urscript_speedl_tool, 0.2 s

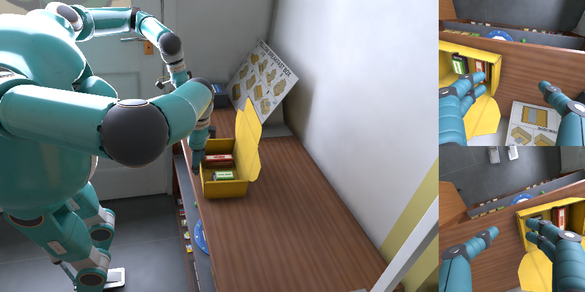R -14 586 683, 2 99 14, 2 -14 99, 41, tips 0 -30 145, 12 29 146, -12 29 146. L -61 609 999, 28 96 -8, -27 16 95, 82, tips 0 50 146, 12 -49 148, -12 -49 147. Base. Camera 1533, 5 61 79, 100 -8 0

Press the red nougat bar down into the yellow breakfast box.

speedl(in_tool([-0.176, 0.078, -0.117, -0.77, -0.07, 0.20]), a=5) # right
rq_move(214) # right
set_thumb([0.000, 0.041, 0.000]) # right
set_index([0.000, -0.040, 0.000]) # right
set_middle([0.000, -0.040, 0.000]) # right
speedl(in_tool([-0.051, -0.106, 0.029, 0.60, -0.43, -0.93]), a=5) # left
rq_move(0) # left
set_thumb([0.000, 0.068, -0.001]) # left
set_index([0.000, -0.062, -0.001]) # left
set_middle([0.000, -0.061, 0.000]) # left
set_base([0.000, 0.000, 0.00])
